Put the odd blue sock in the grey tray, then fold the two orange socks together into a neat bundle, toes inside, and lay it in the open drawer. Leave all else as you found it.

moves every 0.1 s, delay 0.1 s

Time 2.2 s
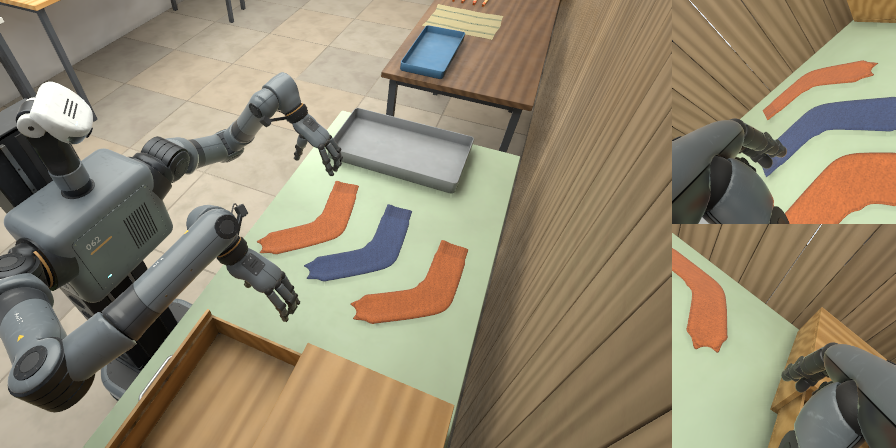C548 R462701382499600500588501452096t517487622i529606624m506607625r482607621e388660321 L484697490501600501412500547096t517513622i529394623m506393625r482393621e411715532

hold
R500498500 L500498500
R500493500e500494500 L500493500e500494500
R500487500e500487500 L500487500e499487500
R499482500e500481500 L499482500e499481500
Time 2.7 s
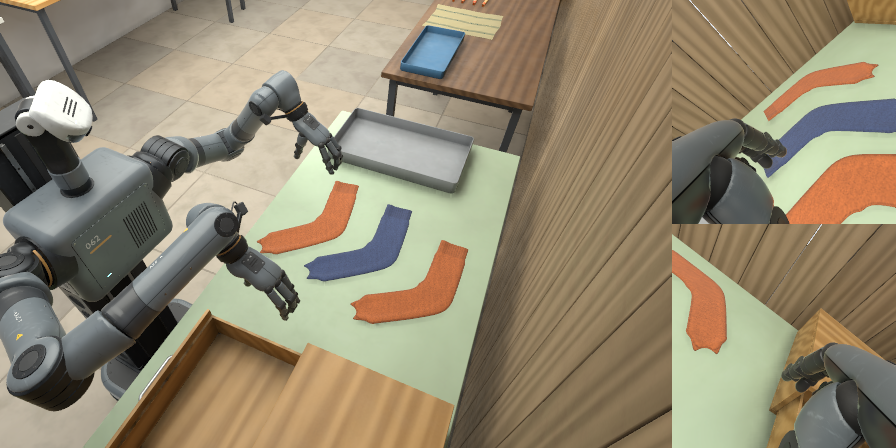C548 R462698382499600500588501453096t517487622i529606624m506607625r482607621e388658321 L484693490501600500412500547096t517513622i529394623m506393625r482393621e411712532

R499477500e500478500 L499477500e501478500
R500472500e500476501 L500472500e504475500
R500475500e500477500 L500475500e502477500
R500478500e500478500 L500478500e500478500
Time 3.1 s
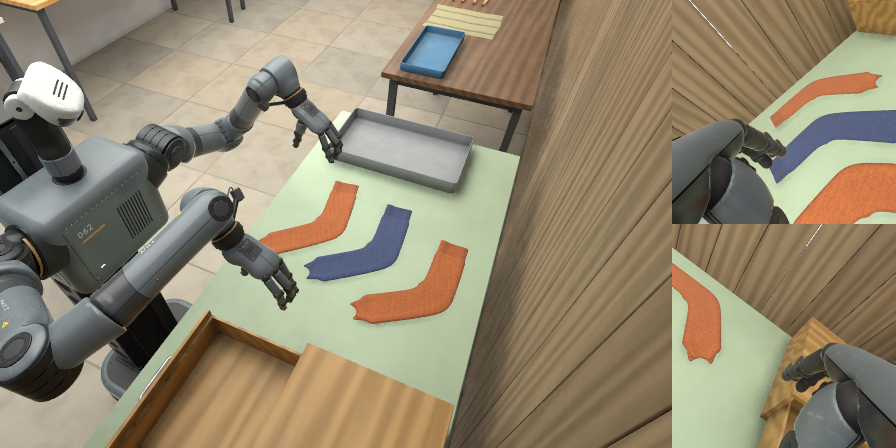C548 R462687382499600500588501453096t517487622i529606624m506607625r482607621e388647321 L484682490501600501412500547096t517513622i529394623m506393625r482393621e412702532

R500479499e500478500 L500479500e499479500
R500479499e500478500 L500479500e499479500
R500478500e500478500 L500478500e500478500
R500479500e500479500 L500478500e500478500
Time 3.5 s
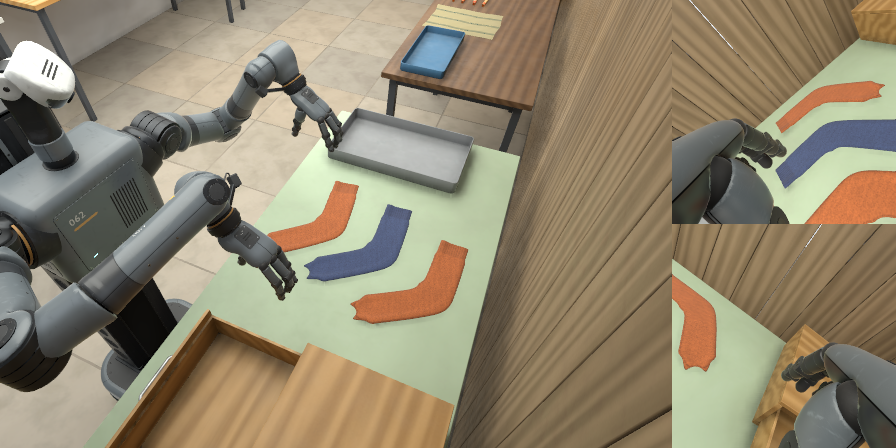C548 R462677382499600500588501452096t517487622i529606624m506607625r482607621e388638321 L484673490501600501412500547096t517513622i529394623m506393625r482393621e412692532

R500479500e500479500 L499478500e500479500
R500479500e500479500 L499479499e500479500
R500478500e500479500 L500479499e500479500
R499479500e500479500 L500479500e500479500
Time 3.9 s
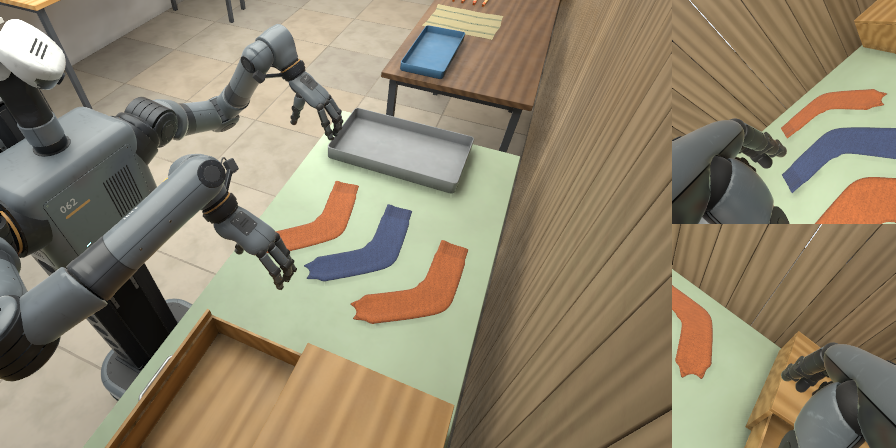C548 R462668382499600500588501453096t517487622i529606624m506607625r482607621e388628321 L484663490501600501412500547096t517513622i529394623m506393625r482393621e412683532

R499481500e500480500 L500481500e499480500
R500485500e500482499 L500485500e497483500
R500491500e500487499 L500491500e496488499
hold
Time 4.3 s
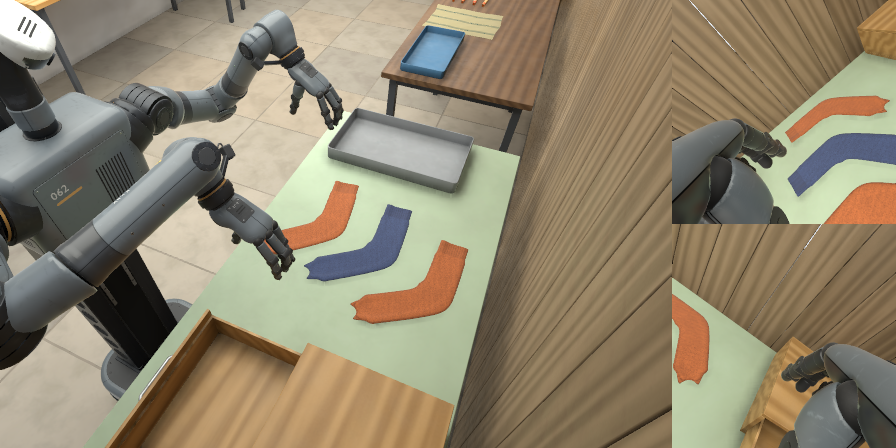C548 R462661382499600500588501452096t517487622i529606624m506607625r482607621e388621321 L484657490501600501412500547096t517513622i529394623m506393625r482393621e411675532

R500499500 L500499500
hold
L500499500
hold
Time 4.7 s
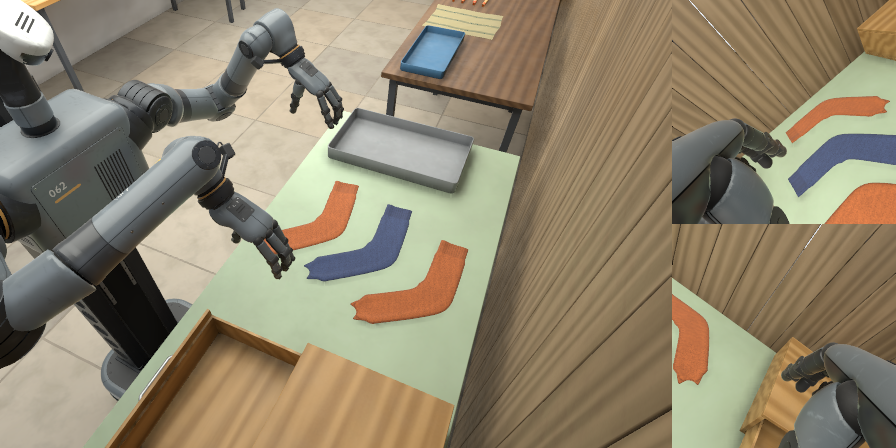C548 R462661382499600500588501452096t517487622i529606623m506607625r482607621e388620321 L484657490501600501412500547096t517513622i529394623m506393625r482393621e411675532

B500500501
B500500505
B500500513
B500500522
L500500502 B500500530
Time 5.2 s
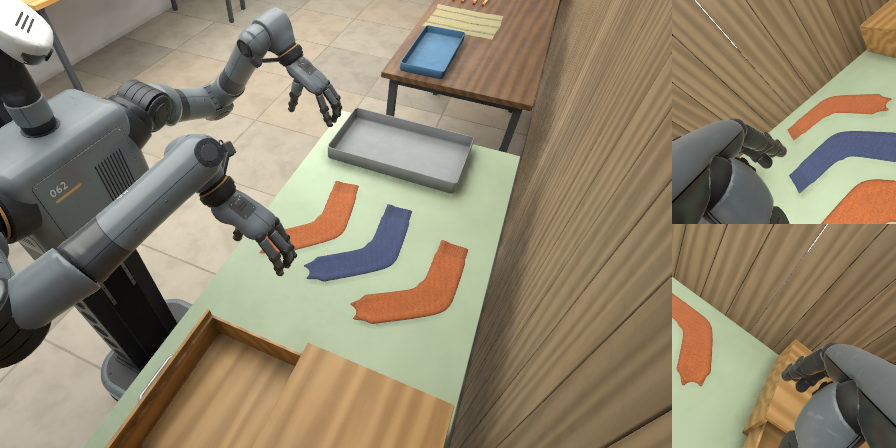C548 R464661386499600500590501455096t517487622i529606624m506607625r482607621e392620322 L482657494501600501410500544096t517513622i529394623m506393625r482393621e408675534

R500500502 B500500537
L499500501 B500500544
B500500550
B500500556
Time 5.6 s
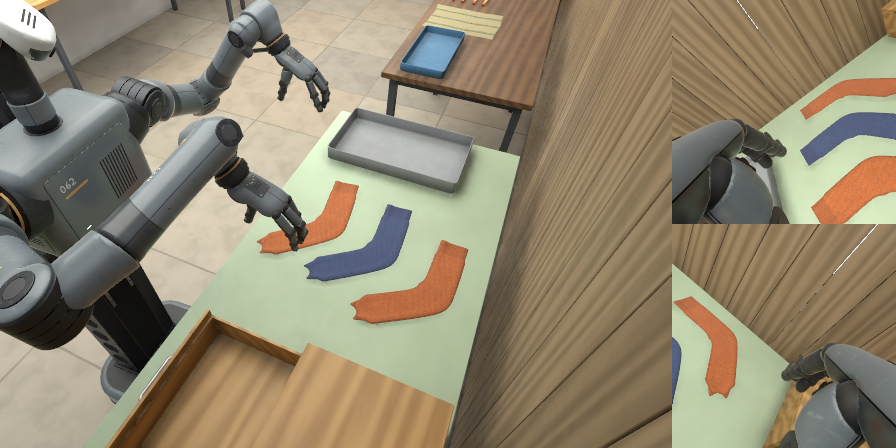C548 R469661402499600500595501468096t517487622i529606623m506607625r482607621e406620329 L473657512501600501405500532096t517513622i529394623m506393625r482393621e394675541

R500499501 L499499501 B500500562
B500500567
B500500571
B500500575
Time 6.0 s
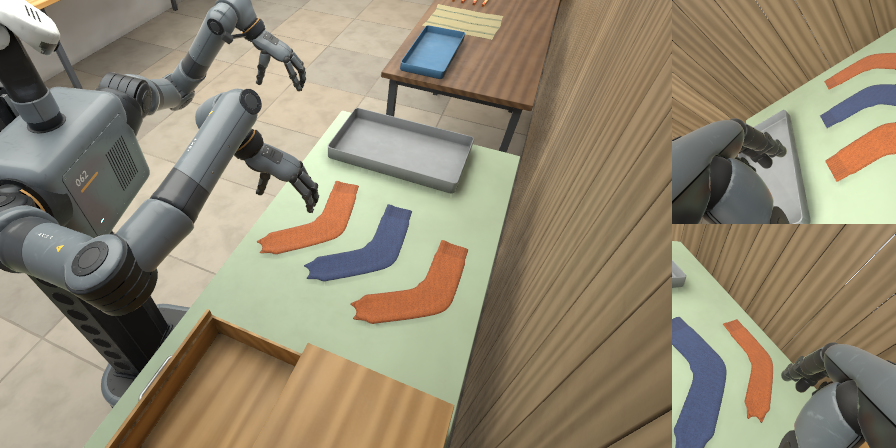C548 R472661424499600500599501484096t517487622i529606623m506607625r482607621e420620339 L457657532500600501401500515096t517513622i529394623m506393625r482393621e377675547

B500500578
L499500500 B500500581
B500500582
B500500583
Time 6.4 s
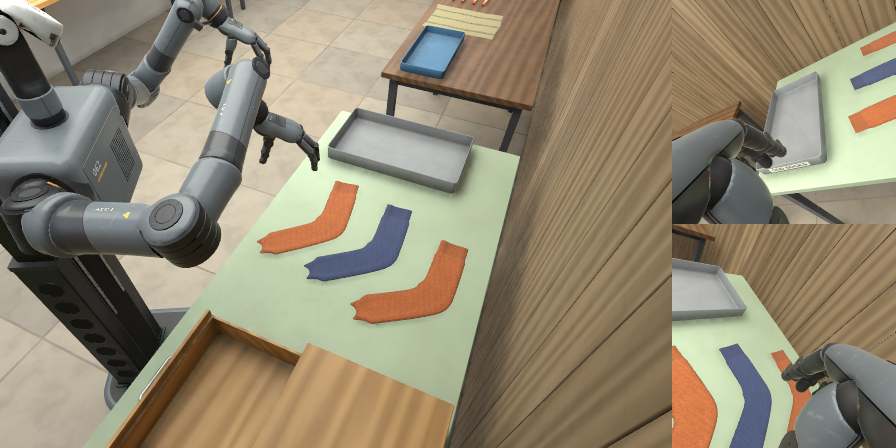C548 R470661454499600500600501508096t517487622i529606623m506607625r482607621e440620359 L430657556500600501400500491096t517513622i529394623m506393625r482393621e349675551

B500500583
B500500582
B500500580
B500500578
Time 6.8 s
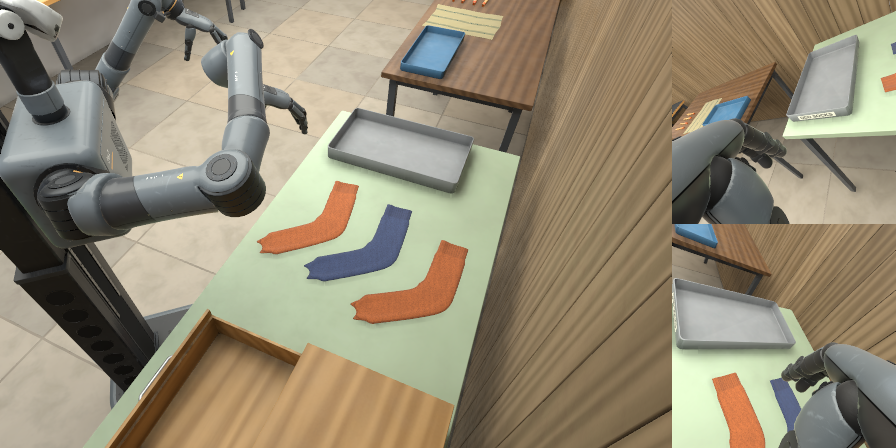C548 R459661488499600499593501536096t517487622i529606623m506607625r482607621e457620392 L392657575500600501407500464096t517513622i529394623m506393625r482393621e312675546

B500500575
B500500571
B500500566
B500500560
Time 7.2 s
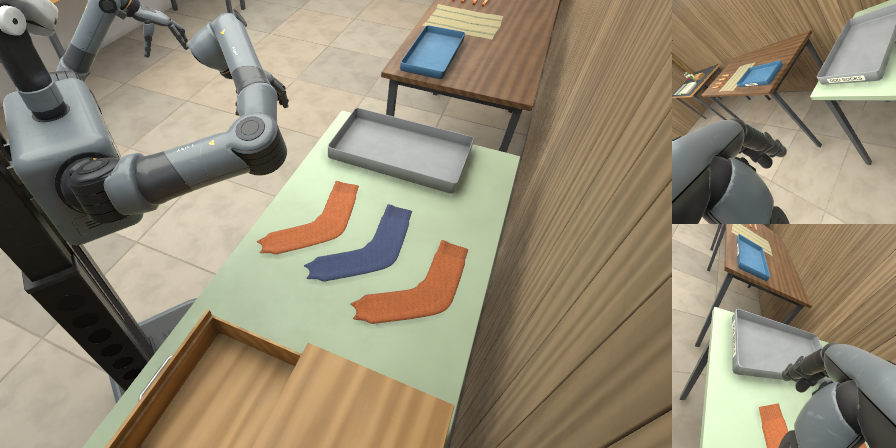C548 R444661511500600499583501555096t517487622i529606624m506607625r482607621e463620417 L359657581500600501417500445096t517513622i529394623m506393625r482393621e288675536

B500500554
L501499500 B500500548
B500500541
R501500499 L501500499 B500500534
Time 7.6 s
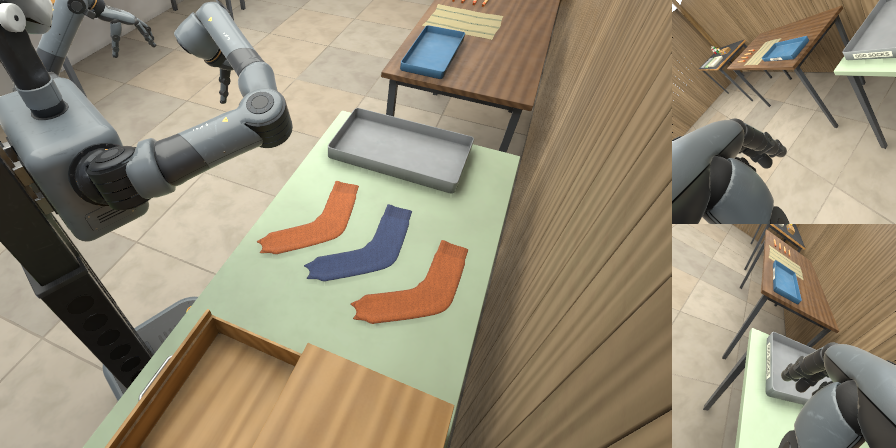C548 R432661524500600499575501566096t517487622i529606623m506607625r482607621e464620432 L339657582500600501425500434096t517513622i529394623m506393625r482393621e276675528

L501500499 B500500526
B500500519
L502499500 B500500511
R501500499 B501500504
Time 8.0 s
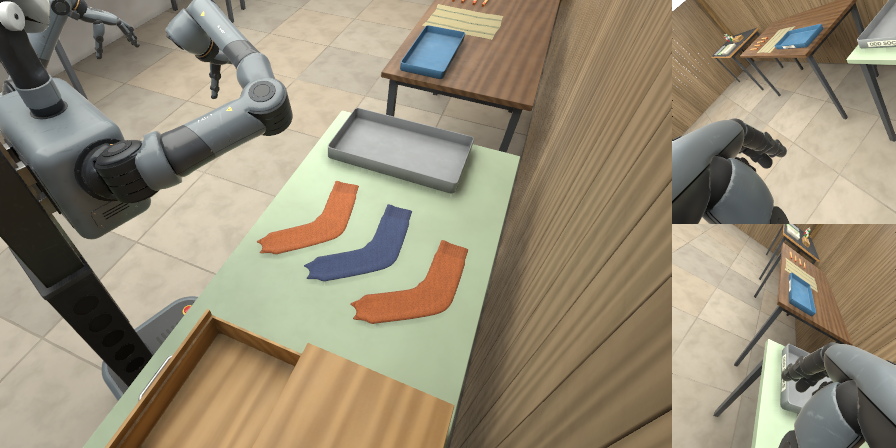C548 R425661530500600499570501572096t517487622i529606623m506607625r482607621e464620442 L328657581500600501430500428096t517513622i529394623m506393625r482393621e268675522

L501500500 B507500500
B518500499
B529500499
B539500499
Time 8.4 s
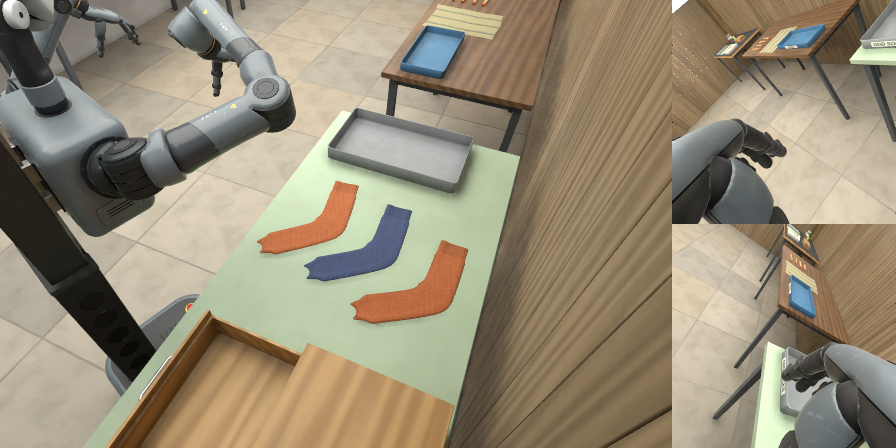C548 R428660533500600500570500572096t517487622i529606624m506607625r482607621e466620445 L330656583500600501431501428096t517513622i529394623m506393625r482393621e270675524

B548500500
B555500500
B560500500
B564500500
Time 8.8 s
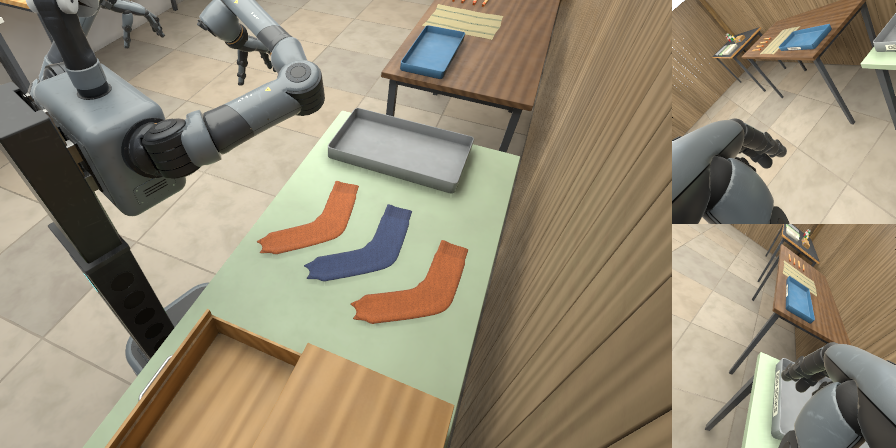C548 R447661552500600499570500572096t517487622i529606624m506607625r482607621e485620464 L349657602500600501430500428096t517513622i529394623m506393625r482393621e289675544

B566500500
B565500501
B562500501
B558500501
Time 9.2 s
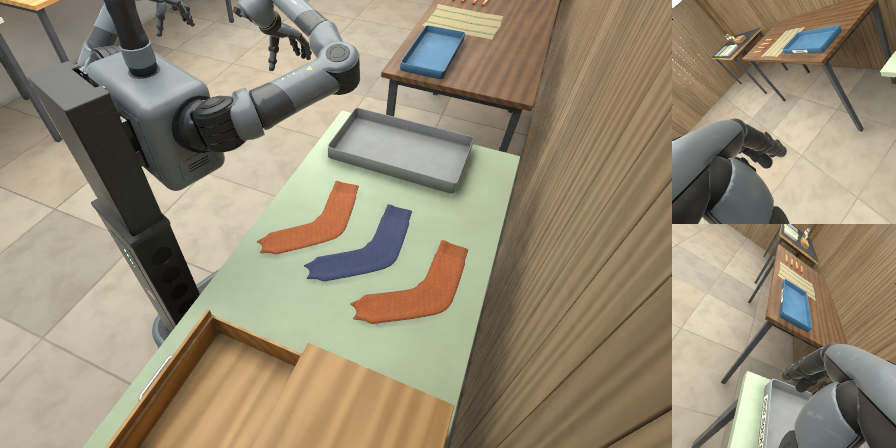C548 R467661573500600499570501572096t517487622i529606623m506607625r482607621e505620485 L369657624499600501431500428096t517513622i529394623m506393625r482393621e308675564

B552500500
B544500500
B535500500
B525500500
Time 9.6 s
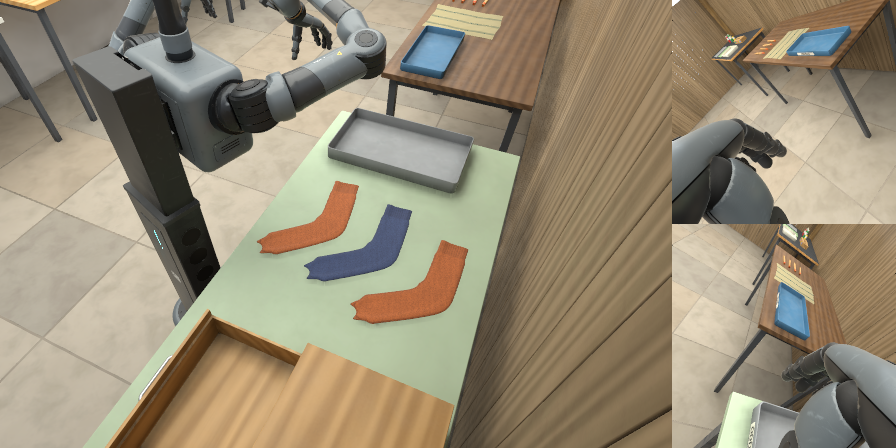C548 R481661588500600499570501572096t517487622i529606623m506607625r482607621e519620499 L383657638499600500431500428096t517513622i529394623m506393625r482393621e322675579

B514500500
B504500499
B499500495
B499500488
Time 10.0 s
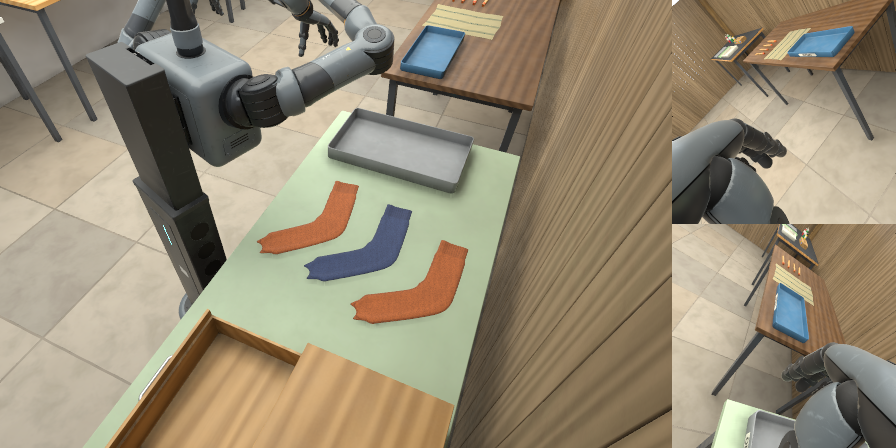C548 R483661590500600499570501572096t517487622i529606623m506607625r482607621e522620502 L386657640499600501430500428096t517513622i529394623m506393625r482393621e325675581

B500500481
B500500474
R503501500 L503500501 B500500468
B500500462
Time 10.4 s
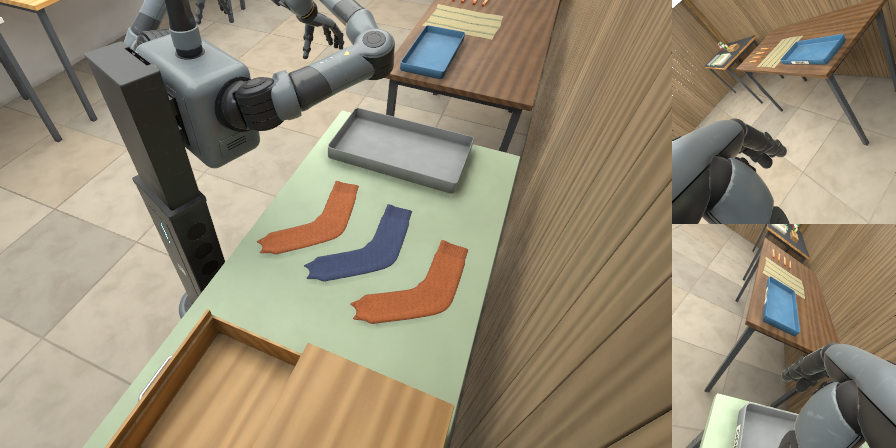C548 R490661583500600499575501566096t517487622i529606623m506607625r482607621e522620493 L397657641500600501425500434096t517513622i529394623m506393625r482393621e332675587

L500499498 B500500458
R500499499 B500500453
L501500500 B500500447
B500500442
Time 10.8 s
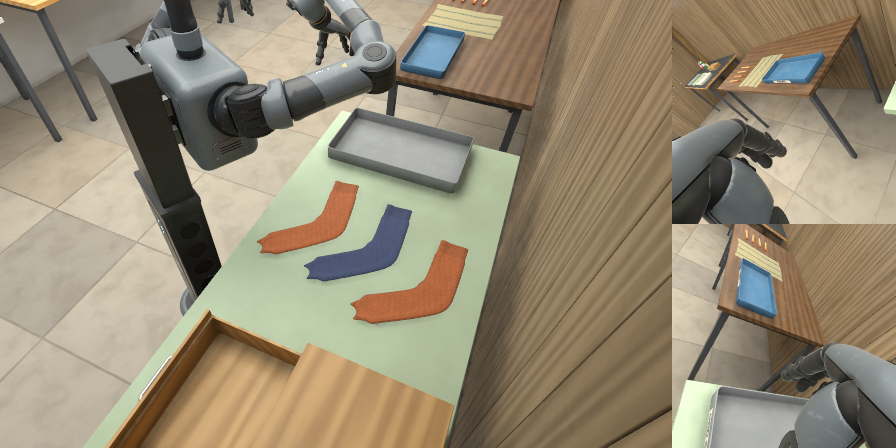C548 R502661570500600499584501555096t517487622i529606623m506607625r482607621e521620475 L418657640500600501416500445096t517513622i529394623m506393625r482393621e346675596

B500500438
B500500434
L500499499 B500500429
R500500499 B500500426
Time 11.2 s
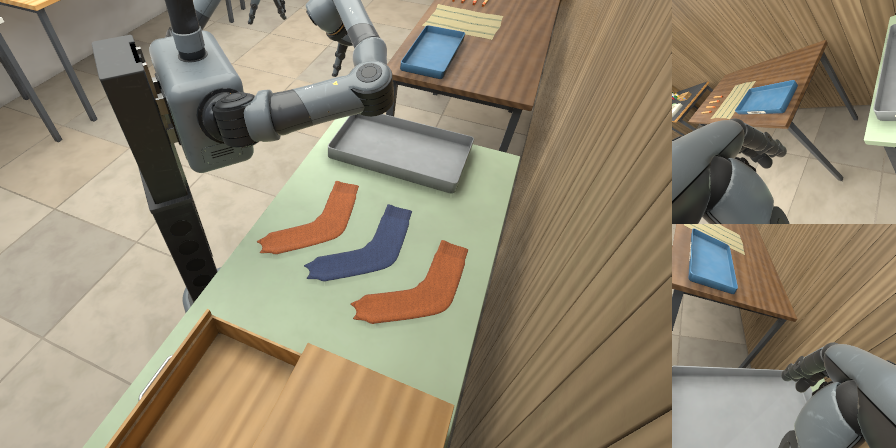C548 R516661548500600499593501537096t517487622i529606623m506607625r482607621e516620452 L448657634500600501407500463096t517513622i529394623m506393625r482393621e369675606

L501500499 B500500423
B500500421
B500500418
B500500417
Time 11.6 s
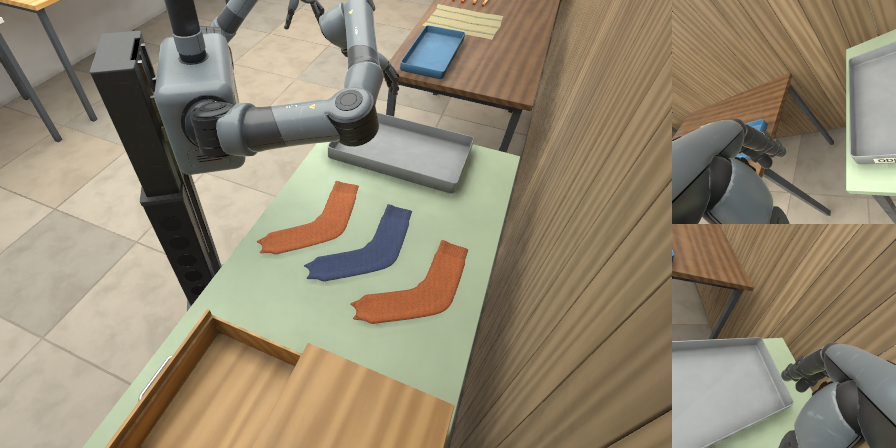C548 R527661519499600500599501514096t517487622i529606623m506607625r482607621e503620426 L481657619500600501401500486096t517513622i529394623m506393625r482393621e397675610

B500500416
B500500416
B500500415
B500500415
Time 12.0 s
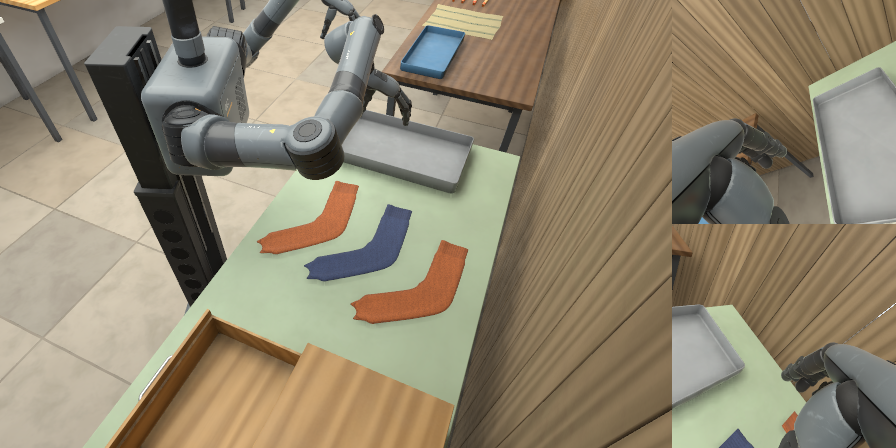C548 R530661487499600500599501488096t517487622i529606623m506607625r482607621e483620403 L511657595500600501401500512096t517513622i529394623m506393625r482393621e428675608

B500500417
B500500419
B500500420
B500500422
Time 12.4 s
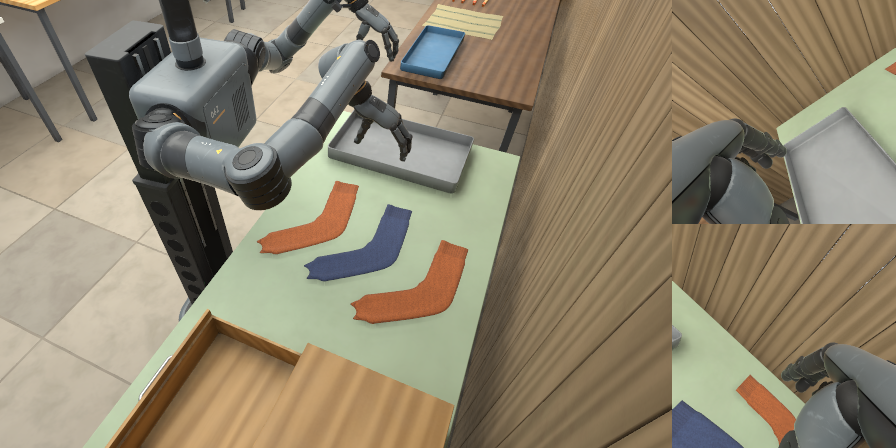C548 R525661456499600500593501464096t517487622i529606623m506607625r482607621e459620386 L534657565500600501407500536096t517513622i529394623m506393625r482393621e456675598

B500500426
B500500430
B500500433
B500500437
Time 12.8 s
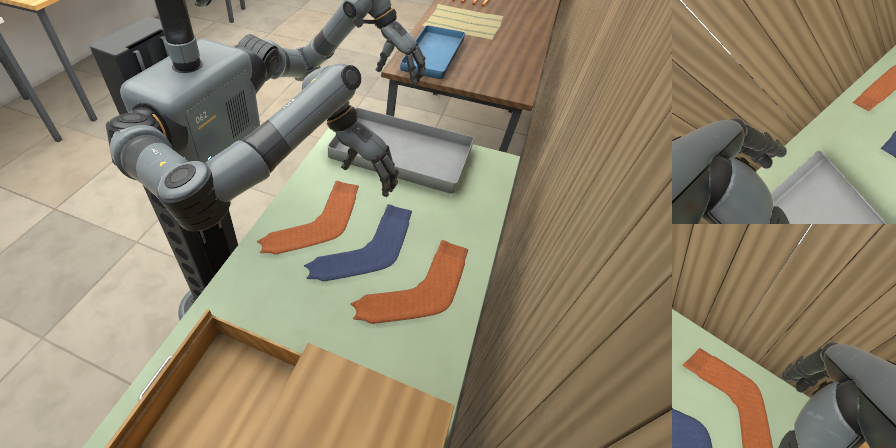C548 R516661433499600500584501446096t517487622i529606623m506607625r482607621e441620378 L546657538501600501415500553096t517513622i529394623m506393625r482393621e473675588

L500500501 B500500442
B500500447
B500500452
L499500501 B500500458
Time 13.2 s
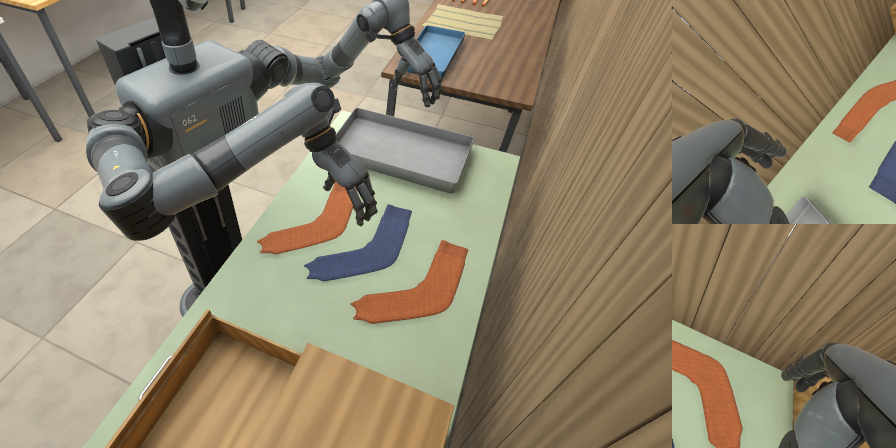C548 R504661414499600500574501433096t517487622i529606623m506607625r482607621e419620373 L552657513501600500426500567096t517513622i529394623m506393625r482393621e490675574

B500500464
B500500470
L500500501 B500500475
R501500501 B500500482
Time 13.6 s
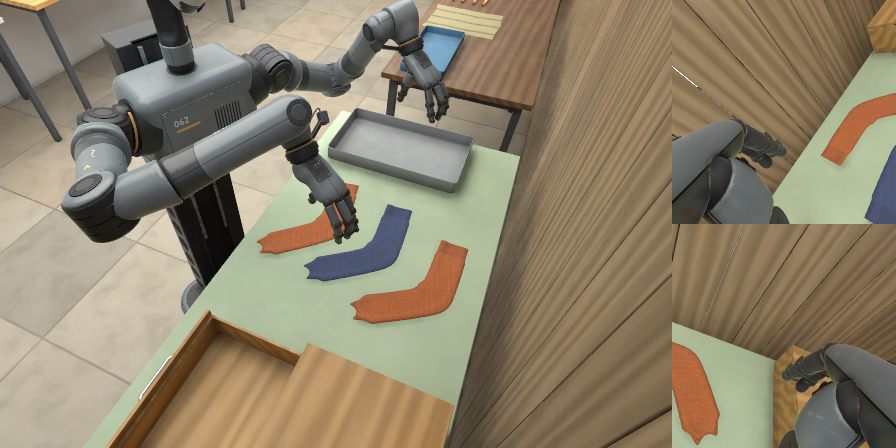C548 R494661403499600500566501425096t517487622i529606623m506607625r482607621e404620372 L553657496501600500434500575096t517513622i529394623m506393625r482393621e500675562

L500500501 B500500488
B500500495
L500500501
R500499501 L500500501
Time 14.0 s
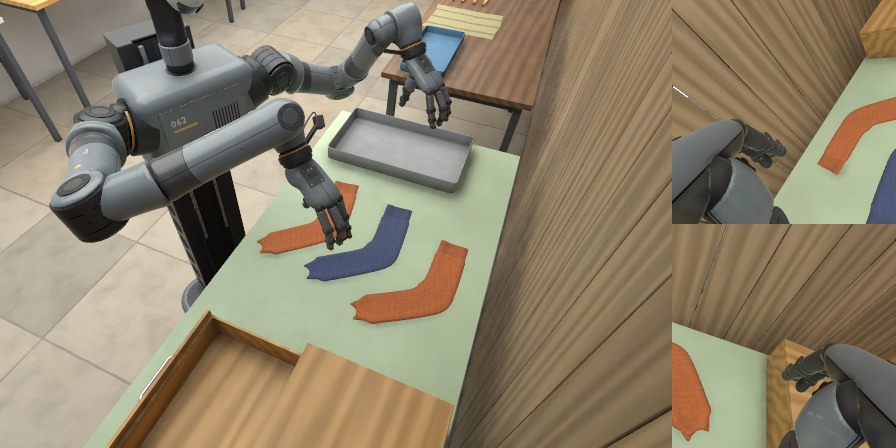C548 R493661401499600500564501423096t517487622i529606623m506607625r482607621e401620372 L553657493501600500436500577096t517513622i529394623m506393625r482393621e501675559

hold
R500500500
hold
hold
L497505493500503500500t500499500i500501500m500501500r500501500e496497506
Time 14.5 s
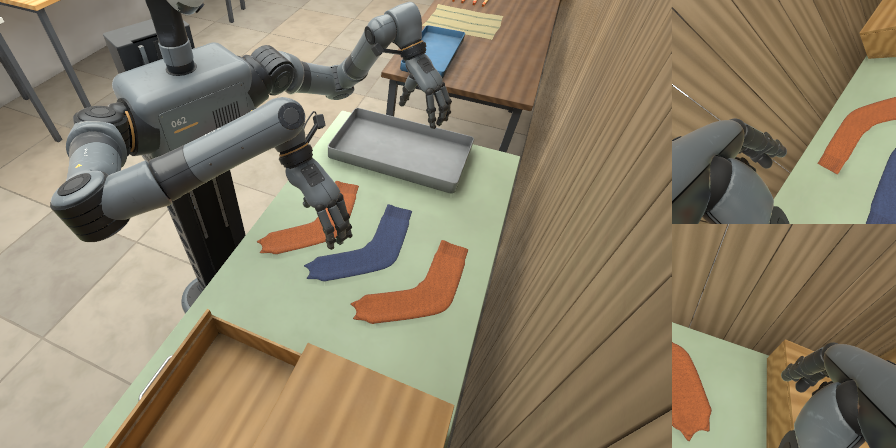C548 R493661401499600500564501423096t517487622i529606623m506607625r482607621e401620372 L553657493501600500436500577096t517513622i529394623m506393625r482393621e501675560

L493512486499506500500t500494502i499506501m500507500r501507500e493495510
L488520477499508500500t500489502i499511501m500512500r501512500e493500507
L484526469499508500500t500485501i499514501m500512500r501512500
L484530466499507499500t500487500i499512500m500512500r501512500
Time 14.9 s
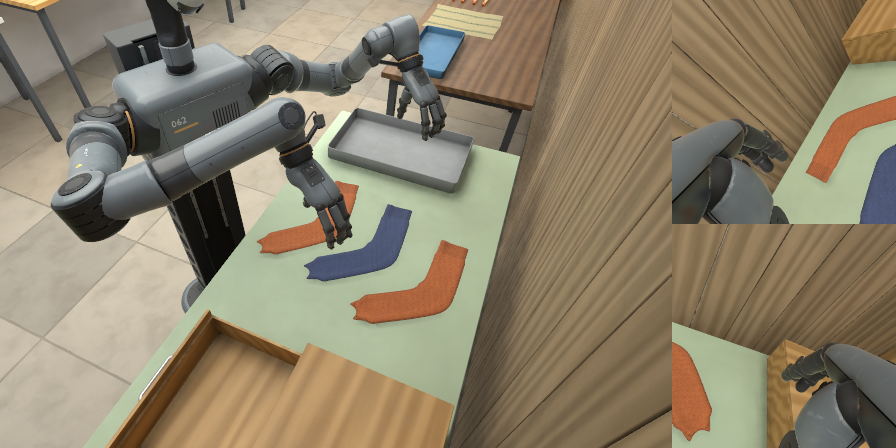C548 R493661402499600500564501423096t517487622i529606623m506607625r482607621e401620372 L550663486501600500443501582086t517505624i528403625m506402625r483402621e499674562

L484531466499507499500t500491499i499512500m500512500r501512500
L484532468499508500500t500490500i499511500m500512500r501512500
L484533469499508500500i500505500m500505500r500505500
L485534470499507500500t500494500i500504500m500505500r500505500
